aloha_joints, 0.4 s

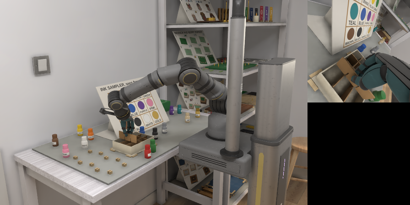R joints -81 48 -43 83 -1 77 124, 398 273 86, 6 2 -100, 18 -98 -1, 0, tips 15 36 102, 17 47 103, 4 45 101. Torso joints 512. Base. Camera -504 1159 559, 62 -74 -25, -77 -64 -2
[-1.408, 0.839, -0.757, 1.446, -0.015, 1.346, 2.164, 0.00, 0.015, 0.036, 0.102, 0.017, 0.047, 0.103, 0.004, 0.045, 0.101, 0.512, 0.000, 0.000, 0.000]

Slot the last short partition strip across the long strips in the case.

[-1.408, 0.853, -0.749, 1.454, -0.012, 1.323, 2.167, 0.00, 0.016, 0.048, 0.097, 0.017, 0.039, 0.099, 0.004, 0.040, 0.098, 0.512, 0.000, 0.000, 0.000]
